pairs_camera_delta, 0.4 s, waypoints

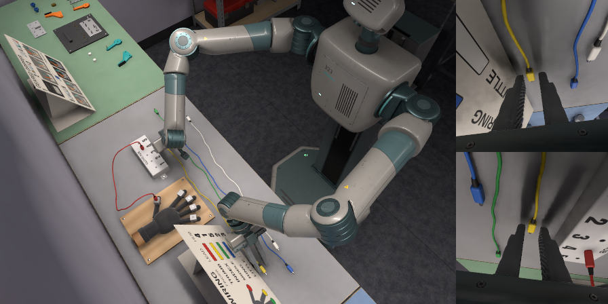R -285 -50 1472, -36 -1 93, -78 55 -29, 22. L 115 388 1174, 41 84 35, 82 -51 28, 22. Camera 2032, -5 -53 -85

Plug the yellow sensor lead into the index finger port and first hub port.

R: position x=+2 y=+6 z=+10 rotation rx=+0.1 ry=-0.4 rz=+0.0 | L: position x=+2 y=+6 z=+10 rotation rx=+0.0 ry=-0.1 rz=+0.2
